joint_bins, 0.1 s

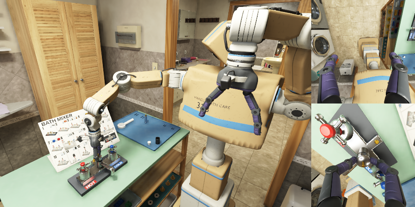R joints 94 43 -123 59 -64 18 -117, 450 -471 116, 0 1 -100, -69 -73 -1, 29, tips 0 -23 145, 0 23 146. L joints 160 -9 -147 72 -46 84 -101, 387 120 529, 1 0 -100, 0 -100 0, 126, tips 0 75 146, 0 -74 147. Torso joints 604. Base. Camera 832 220 759, -72 -57 -40, -62 78 1

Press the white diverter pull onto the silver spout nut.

124 129 138 126 122 122 163 28 128 128 128 128 128 128 128 128 128 128 128 128 128 255 128 128 128 128 128 128 128 128 128 128
